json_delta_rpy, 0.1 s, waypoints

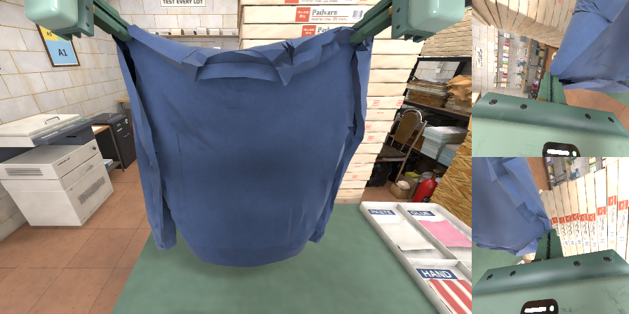R 516 -209 1543, 88 21 -42, 43 -1 90, 3. L 521 195 1547, 88 -21 -41, -43 -1 -90, 3. Base. Head 0 27. Camera 129 0 1503, 89 0 -46, 0 -100 0

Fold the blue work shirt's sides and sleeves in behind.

{"right": {"position": {"x": -25.2, "y": -1.6, "z": -20.7}, "rotation": {"roll": -0.2, "pitch": 7.8, "yaw": 0.1}, "grip": 0.02}, "left": {"position": {"x": -25.9, "y": 1.9, "z": -23.4}, "rotation": {"roll": 0.5, "pitch": 7.6, "yaw": 0.2}, "grip": 0.01}, "base": {"forward": 0.1, "left": 0.5, "turn_left": 0.0}, "head": {"pan": 0.0, "tilt": 0.7}}
